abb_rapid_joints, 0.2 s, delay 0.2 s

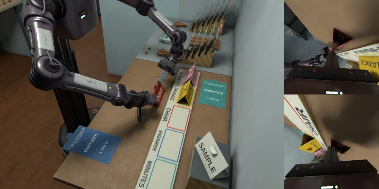R joints 57 52 -97 87 -10 15 15, 533 -110 33, 35 74 -58, -85 -1 -53, 1. L joints 62 24 -85 52 -55 47 44, 523 7 80, -22 -87 -45, 89 0 -45, 0. Torso joints 780. Base. Camera 728 -888 783, -24 71 -66, 94 33 0
T_ROB_R: MoveAbsJ [57.1,52.0,-97.5,87.0,-10.1,14.7,14.6], vmax, fine, tool0;
T_ROB_R: g_MoveTo 0.6;
T_ROB_L: MoveAbsJ [62.4,24.0,-85.4,52.4,-55.5,46.8,44.3], vmax, fine, tool0;
T_ROB_L: g_MoveTo 0.3;
Set_torso [779.8];
Set_base [0.0,0.0,0.0];

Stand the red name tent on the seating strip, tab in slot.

T_ROB_R: MoveAbsJ [58.4,50.6,-97.1,84.8,-14.3,16.8,17.9], vmax, fine, tool0;
T_ROB_R: g_MoveTo 0.2;
T_ROB_L: MoveAbsJ [65.8,15.7,-93.4,38.1,-58.7,57.7,44.7], vmax, fine, tool0;
T_ROB_L: g_MoveTo 0.0;
Set_torso [778.8];
Set_base [0.0,-0.1,0.0];
